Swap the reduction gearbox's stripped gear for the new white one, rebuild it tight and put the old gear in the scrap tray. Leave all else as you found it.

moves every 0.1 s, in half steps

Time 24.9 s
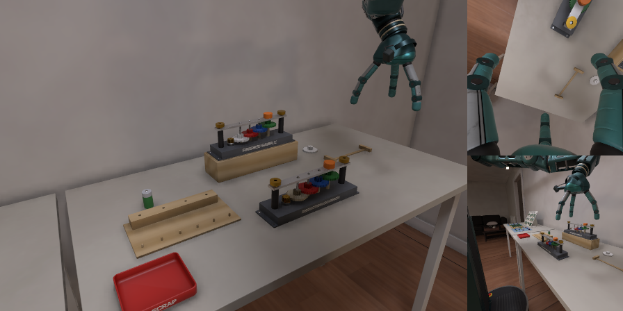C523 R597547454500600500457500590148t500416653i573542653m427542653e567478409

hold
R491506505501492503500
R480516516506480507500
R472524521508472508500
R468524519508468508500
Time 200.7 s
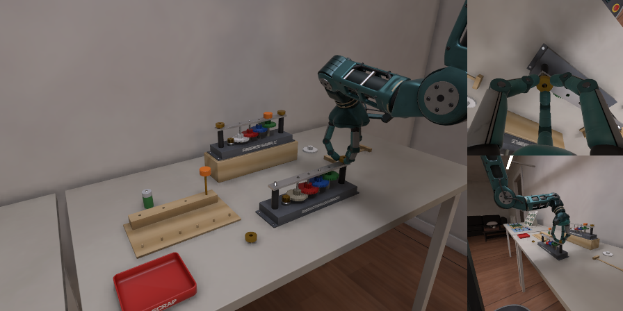C523 R569584444500600499422500437020t500481652i515509651m484509651e586527376

R500498500502446501500i476485483m525485482
R500498500502446501500t500522488
R500498500500448500500i476485483
R500498500500448500500
R500498500500446500500
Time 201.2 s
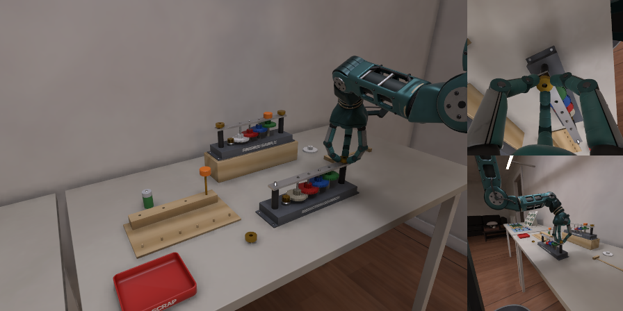C523 R569584444501600500462500408020t500481652i516509651m484509651e590528368

R500498500500446500500
R500498500499446502500
R500498500501446503500
R500498500502450501500
R499498502500470500500
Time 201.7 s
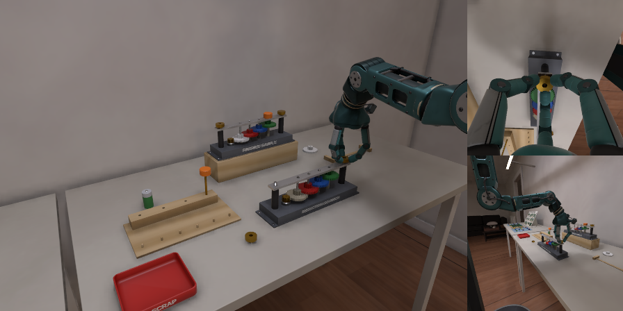C523 R570584444500600500508500400020t500481652i516509651m484509651e592528364

R499498502500490500500
R499498502500498500500t500524486i474484481m527483480
Rt500527484i471482478m530482477
Rt500530481i468480474m533480473
Rt500524486i473483481m528483480
Rt500509496i490494495m510494495
Rt500499500i501500500m499500500
Rt500499500
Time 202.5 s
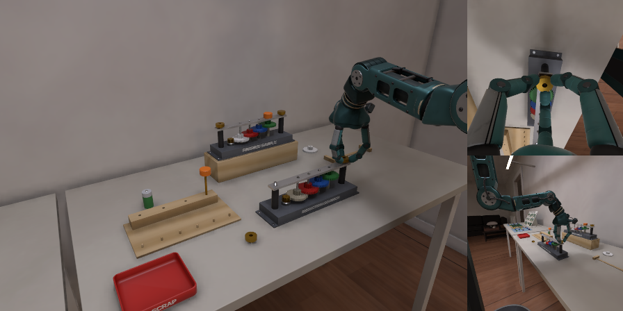C523 R570584444500600500511500401021t500481652i516509651m484509652e592528364

Rt500498500i501501500m499501500
Rt500498500i501501500m499501500
Rt500497499i502501499m498501499
Rt500498500
hold
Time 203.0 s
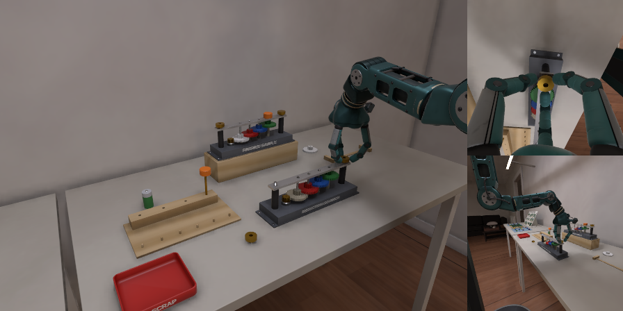C523 R569584444500600500511500401029t500476652i520511651m481511651e592528364

hold
R501500498500506500500i500500501m499501501
R501500498500536500500t500499500i501501501m498501501
R501500498500568500500i502501501m498501501
R500500500500584500500t500498501i502501501
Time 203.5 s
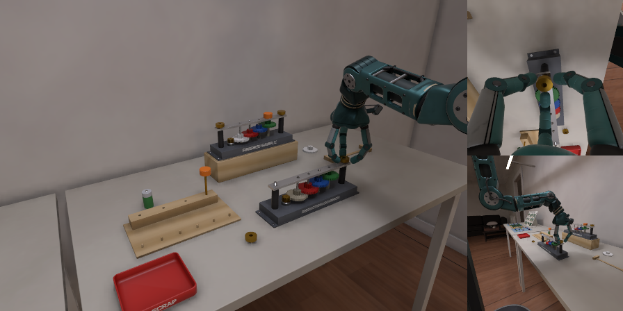C523 R570584444500600500477500403032t500476652i521512652m479512652e592528365

R499500502500588500500
R497500501500586500500
R497500501500586500500
R499500502498586499500
R499500502498586499500
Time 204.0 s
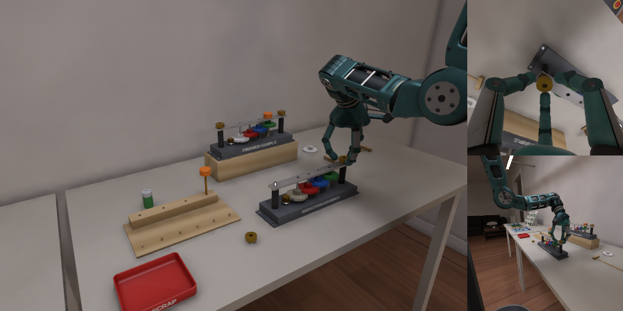C523 R569584444500600500413500450034t500474653i522513652m479512652e586527375

R499500502500586500500
R500500500500580500500
R500500500498550499500
hold
hold
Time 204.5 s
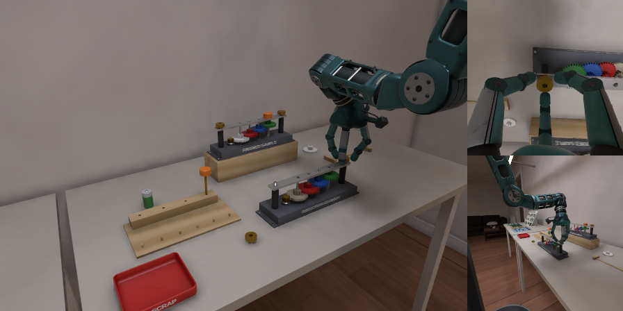C523 R569584444500600500400500495034t500474653i522513652m479512652e582525384

R500498500500500500500t500504500i498499500m501499501
Rt500506500i496498500m503498501
Rt500506500m504498500
Rt500505500i496498500m505497500
Rt500504498i496498498m505497498
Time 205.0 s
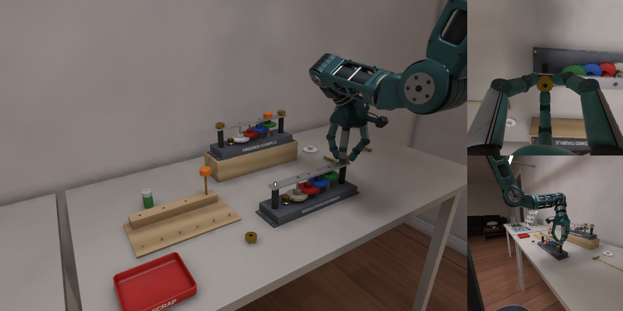C523 R570584444500600500400500495024t500480653i518510652m482510653e582525384

Rt500512494i486492493m515491492
R498500499500496500500t500516491i481489489m520489488
R498500499500478500500t500517491i481489488m521488487
R500498500500456500500t500518491i481489488m521488487
R500498500500446500500t500519490i480488487m522487486
R500498500500446500500t500520489i479487486m523486485
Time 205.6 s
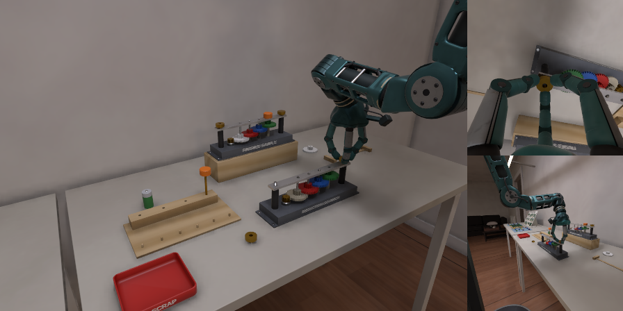C523 R569584444500600500405500468021t500481652i516509651m484509652e583526380

R500498500500446500500
R500498500502446501500m523486485
R500498500502448501500
R500498500500448500500
R500498500500446500500
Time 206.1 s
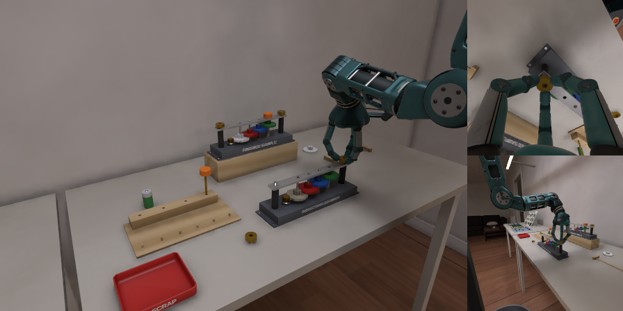C523 R569584444501600500432500427020t500481652i516509651m484509651e588527373

R500498500502446501500
R500498500501446503500
R500498500499446502500
R500498500500446500500
R500498500500448500500t500521489i478486486m523485484
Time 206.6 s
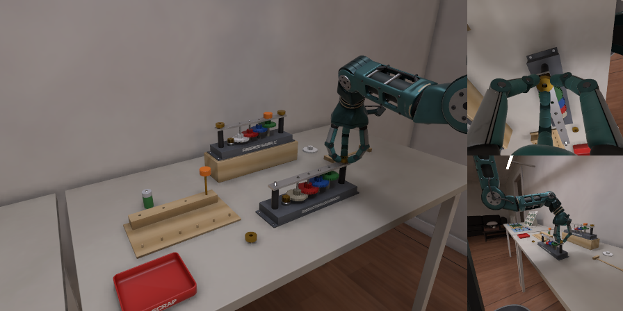C523 R570584444500600500477500403020t500481652i516509651m484509651e591528366

R500498500500446500500
R500498500502450501500i478486486m523485484
R500498500502470501500i479486486m523485485
R499498502500488500500i479486486m523485485
R499498502500498500500t500520489i479486486m523485485
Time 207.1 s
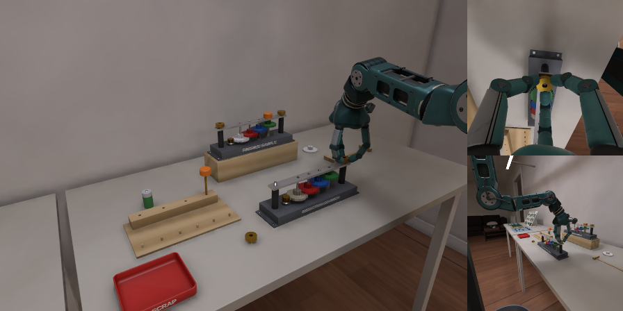C523 R570584444500600500510500401020t500481652i516509651m484509651e592528364

Rt500522488i477485484m524484483
Rt500524486i474484481m527483480
Rt500520490i479486486m523486485
Rt500507497i492495496m508495496
Rt500499500i501500500m499500500
Rt500499500i501501500
Rt500498500i501501500m499501500
R500500500t500498500i501501500m499501500
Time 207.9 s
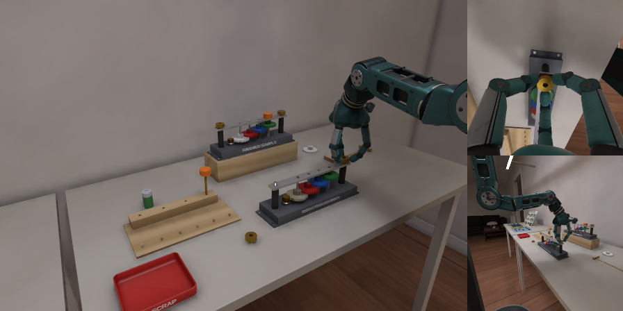C523 R570584444500600501510501401026t500479652i519511652m481511652e592528364

Rt500497500i502501500m498501500
Ri502501499m498501499
hold
Rt500499500i501501500m498501500
R501500498500506500500t500498500i501501501
R501502498498536499500
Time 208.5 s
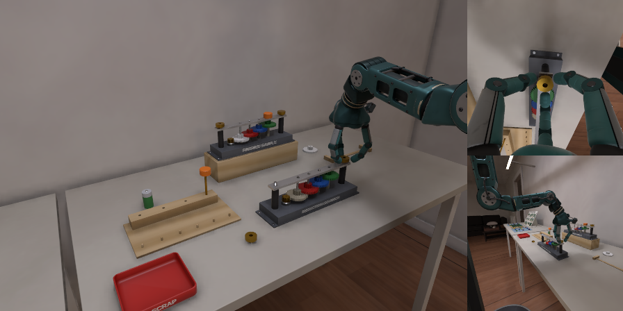C523 R570584444500600500505500400033t500475652i521512652m479512652e592528364

R498502499498568499500i501501501m499501501
R497500501500582500500
R499498502500586500500
R500500500500588500500
R499500502500586500500
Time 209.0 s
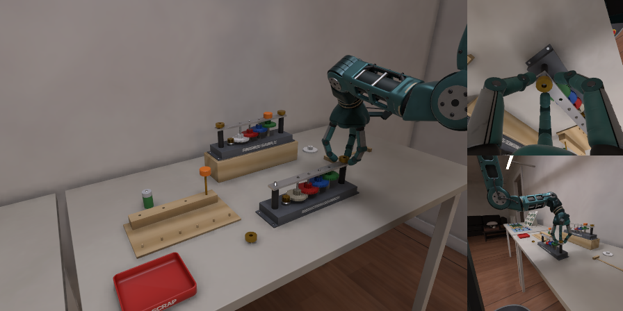C523 R570584444500600500434500425034t500474652i522513652m478513653e589527371

R499500502500586500500
R497500501500586500500
R498500499498586499500
R500500500498580499500
R501498503499550497500
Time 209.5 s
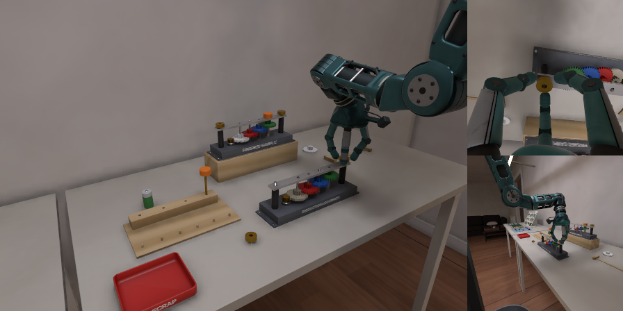C523 R569584444500600500400500491035t500474652i522513652m478513653e582525383

R499498502500518500500
R500500500500502500500
R501500498t500502500i498499500m503499500
Rt500504500i496498500m504497500
Rt500504500m505497500
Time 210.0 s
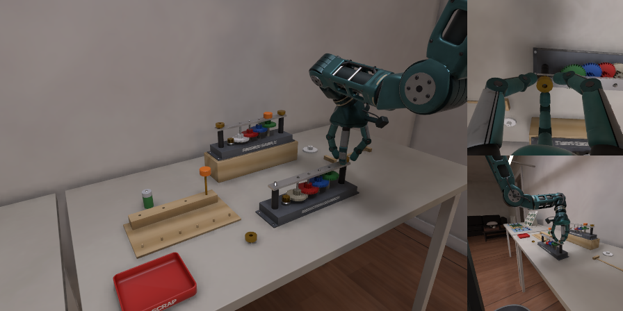C523 R570584444501600500400501494029t500477652i520511652m480511653e582525384

Rt500504500i496498500m505497500
Rt500502500i498499500m501499499
Rt500509496i487493494m514492493
Rt500519490i477487485m525486484
Rt500522488i473485481m529483480
R500500500500496500500t500523486i472484479m530482477
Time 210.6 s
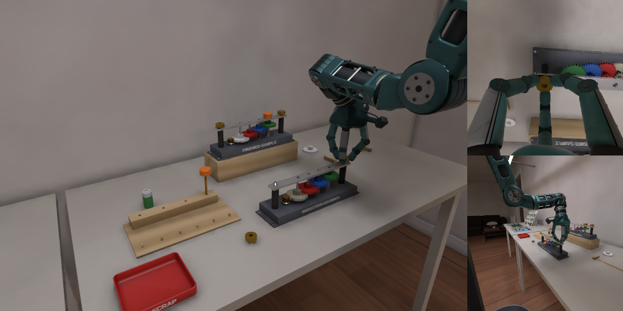C523 R569584444501600500400501494020t500481651i515509651m484509652e582525384

R502498501500478500500t500526484i469482476m533481474
R502498501500458500500t500522488i474485482m527484481
R500498500500448500500t500525486i471483478m531482477
R500498500500446500500t500528482i467481473m534480472
R502498501500446500500t500524487i472484480m529483479
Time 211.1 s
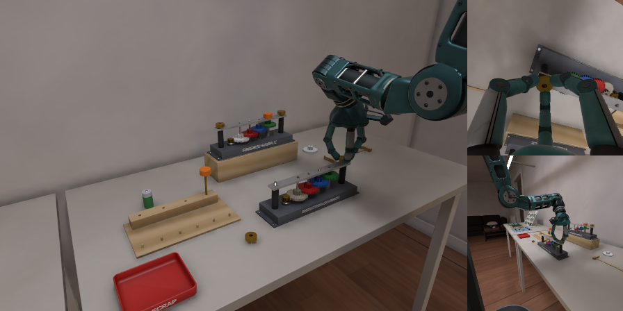C523 R569584444501600500409500459020t500481651i515509651m484509651e584526379

R500498500502446501500
R500498500502446501500
R500498500499446502500
R499498502499446502500
R499498502502448501500
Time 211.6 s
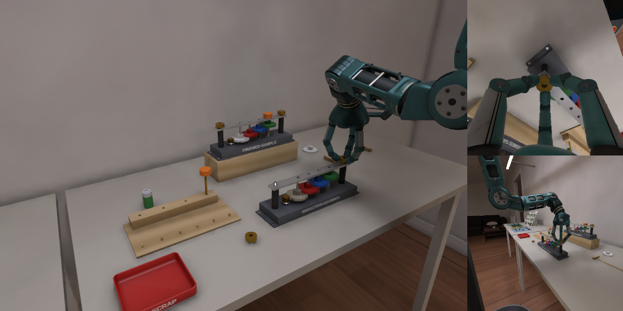C523 R569584444500600499440500420020t500481651i515509651m484509651e588527371

R499498502502448501500
R499498502500446500500t500527484i470482476m531481475
R499498502500446500500t500525485i471483478m530482477
R499498502500446500500t500524486i472483480m529482479
R499498502502446501500t500525485i471483478m529482478
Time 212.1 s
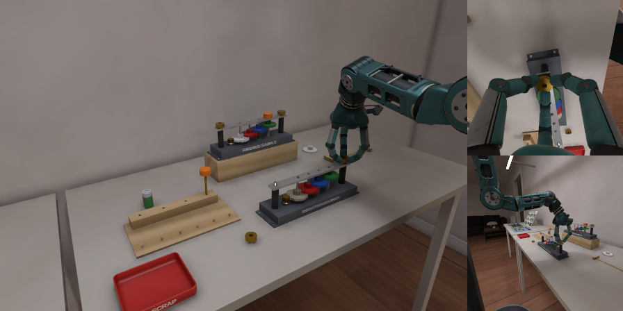C523 R570584444501600500486500401020t500481651i515509651m484509651e592528365

R499498502501450503500t500528482i468481473m533480473
R499498502499470502500t500531479i465479469m536478468
R499498502500488500500t500533477i463478466m538477465
Ri463478465m538477464
Rt500533477i462477465m539476464
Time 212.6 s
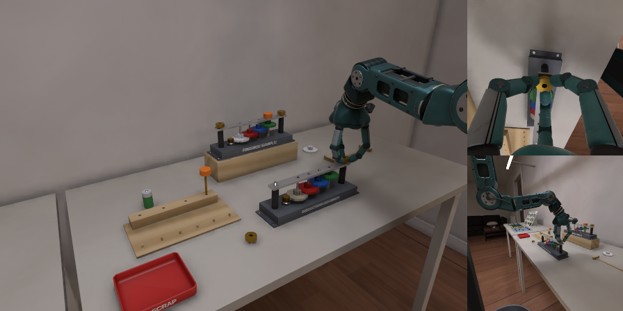C523 R570584444500600500511500401019t500481651i515509651m485509651e592528364

Rt500527484i469481476m532481475
Rt500510496i488493494m512493494
Rt500499500i500500501m500500501
Rt500499500i501500500m499500500
Rt500499499i501501499m499500499
Rt500498500i501500499m499501499
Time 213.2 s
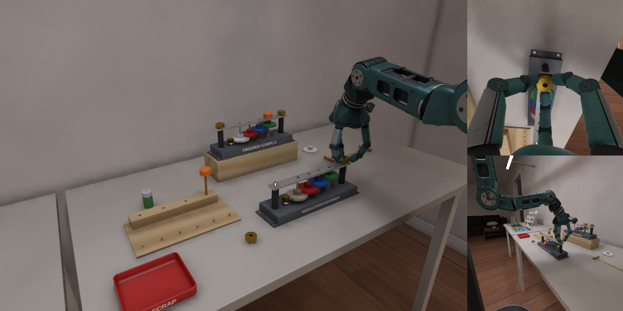C523 R570584444500600501511501401025t500479651i518510652m482511652e592528364

Rt500498500
Rt500499500i500500499
R501500498500506500500
R499502497498536499500t500501500
R499502497498568499500
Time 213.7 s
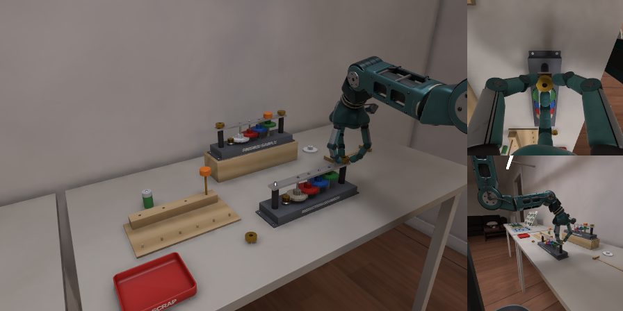C523 R569584444500600500493500400027t500478651i518511651m481511652e592528364

R500500500500584500500t500499500i501501500m499501500
R500500500500588500500t500500499
R499500502500588500500t500500499
R499500502500586500500t500500501m499501500
R499500502500586500500t500498501i502501501m498501500
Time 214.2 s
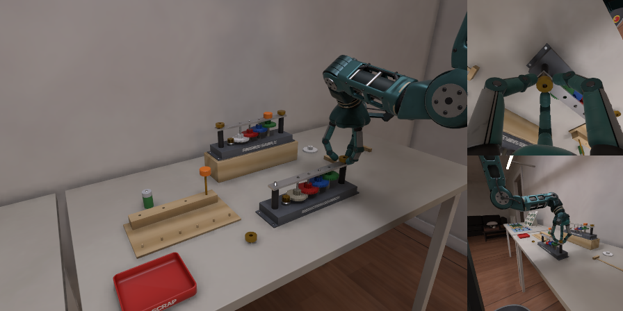C523 R570584444500600500423500437029t500477651i520511651m480512652e587527373

R499500502498586499500t500498501
R499500502498586499500t500498501m498501501
R500498500498580499500i502501501
R500498500500550500500
Rt500499500
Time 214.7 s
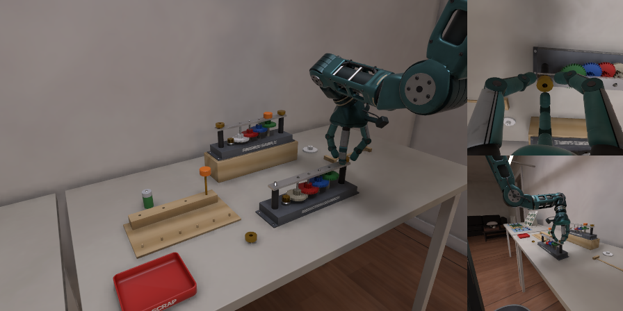C523 R569584444500600500400500494034t500475652i522513652m478513653e582525384

R500500500498502499500
Rt500503500i498499500m503499500
Rt500505500i496498500m505497500
hold
Rt500505500i496498500m505497500
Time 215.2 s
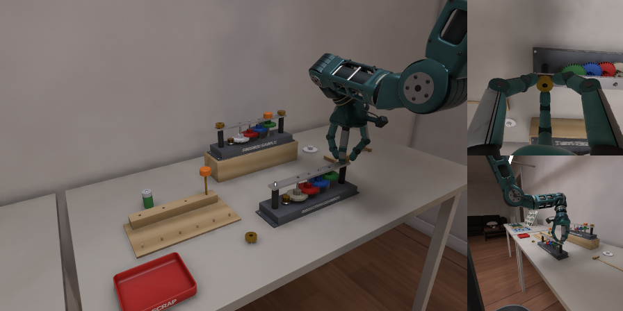C523 R569584444500600500400500495026t500479652i519511652m482511653e582524384

Rt500502500i498499500m501499500
Rt500511495i486492493m515491492
Rt500519490i477486485m525486484
Rt500522488i474485482m528484480
R501498498500496500500t500520489i476486484m525485483
R501498498500478500500i477487486m524486484
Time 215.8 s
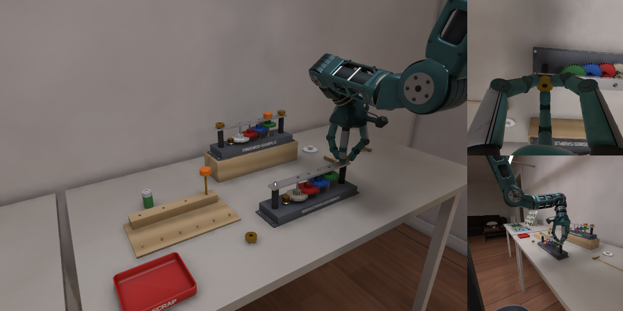C523 R569584444500600499400500491020t500481652i516509651m484509652e582525384

R501498498500458500500t500519490
R501498498502448501500
R501498498502446501500t500521488i476486483m526485482
R500498500500446500500t500524487i473484481m529483479
R500498500500446500500t500526484i470483477m532481475
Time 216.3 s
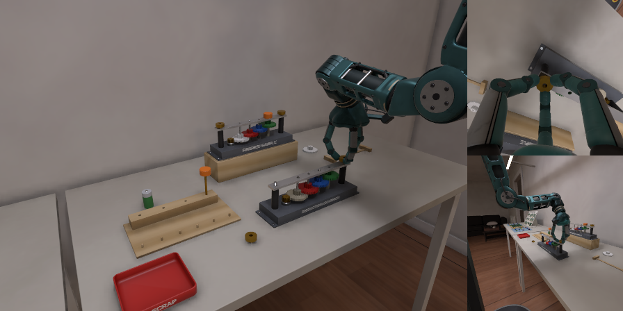C523 R569584444501600499416500446020t500481652i516509651m484509651e585526377

R500498500500446500500t500526485i471483479m531482477
R500498500502446501500t500520489i478487485m524486484
R500498500502446501500i478487486m523486484
R500498500500446500500i478487486
R500498500500446500500m523486484
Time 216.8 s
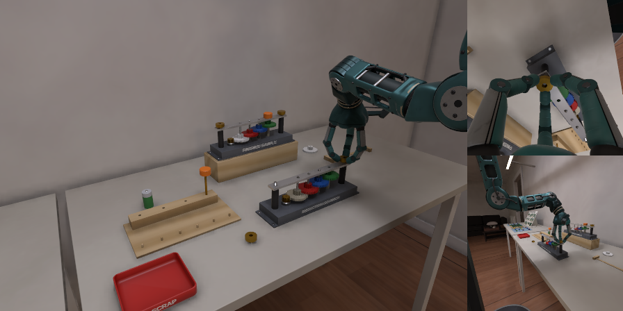C523 R569584444501600500453500412020t500481652i516509651m484509651e589528370

R500498500499446502500
R500498500501446503500
R500498500502446501500m524485484
R500498500500448500500
R499498502500450500500
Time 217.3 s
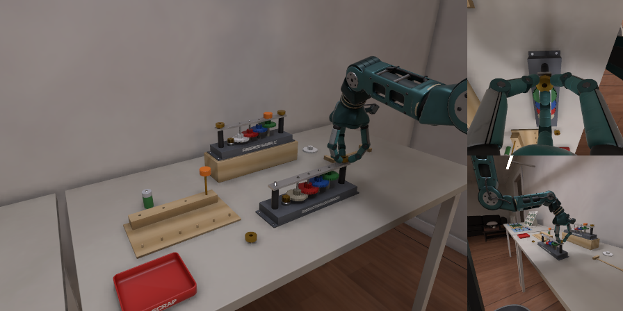C523 R570584444500600500501500400020t500481652i516509651m484509651e592528365

R499498502500468500500i478486485m523485484
Ri478486485m523485484
Rt500523487i474484482m527483481
Rt500526484i471482478m530481476
Rt500521488i476485484m525484483
Rt500507497i491495496m509494496
Rt500499500i501500500m499500500
Rt500499500m499501500
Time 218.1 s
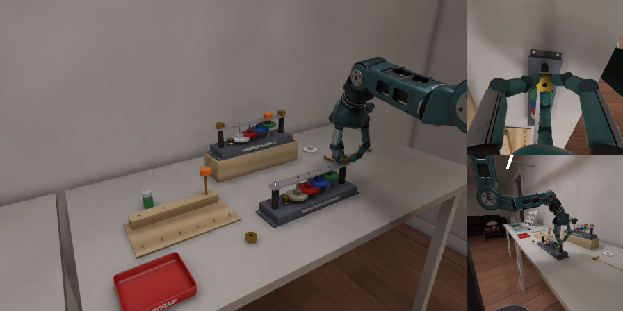C523 R570584444500600500511500401022t500480652i517510652m483510652e592528364

Rt500498500i501501500m499501500
R500500500500500500500t500498500i501501500m499501500
Rt500497500i502501499m498501499
Rt500498500
hold
Rm498501500
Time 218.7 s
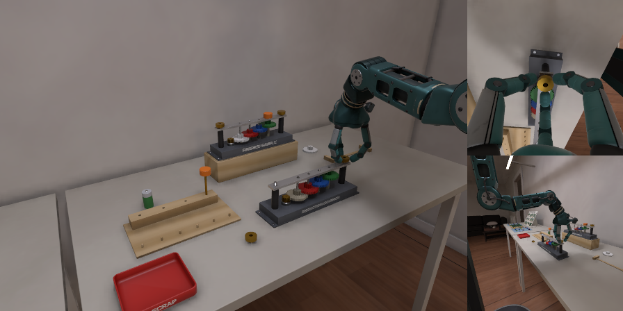C523 R569584444500600500511500401030t500476652i520512651m481511651e592528364

R500500500500506500500t500499500i501501501m498501501
R501502498500536500500i502501501m498501501
R501502498500568500500t500498501m498501501
R500500500500584500500
R499498502500586500500
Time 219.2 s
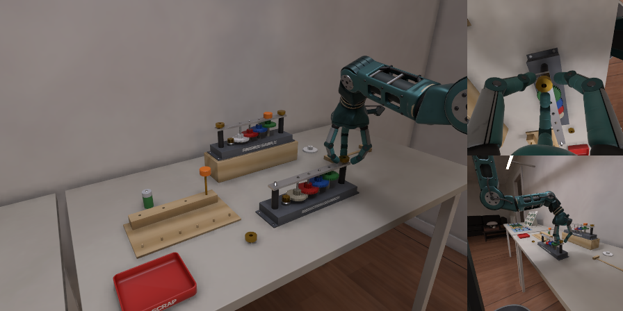C523 R570584444500600500469500405034t500474653i522512652m478513652e591528367

R499500502500588500500
R499500502500586500500
R499500502498586499500
R497500501498586499500
R497500501500586500500
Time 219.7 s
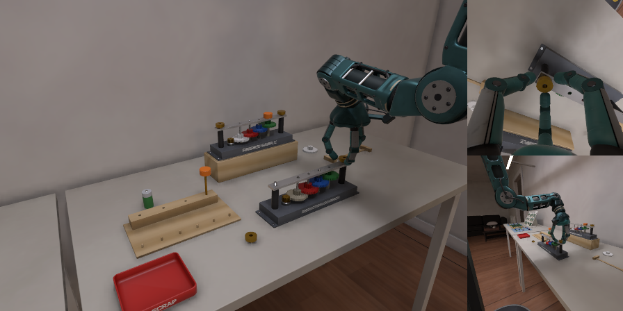C523 R570584444500600500410500457034t500474653i522513652m478513652e585526378

R500500500500580500500
R502498501498550499500
R499498502498518499500
hold
Rt500504500i499499501m502499500
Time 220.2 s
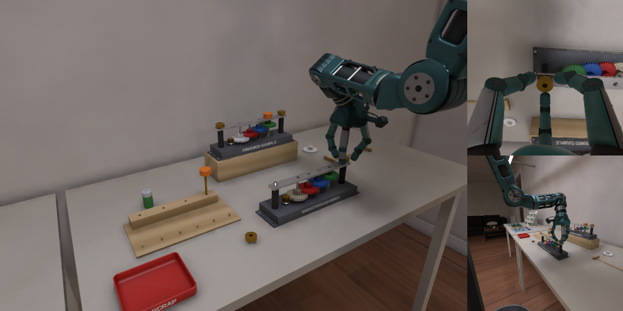C523 R569584444500600500400500495034t500474653i522513652m478513652e582525384

Rt500506500i497498501m504498500
Rt500506500i496498500m504497500
Rt500505500i495497500m504497500
Rt500504498i495497498m504498498
Rt500513494i485492492m515491492
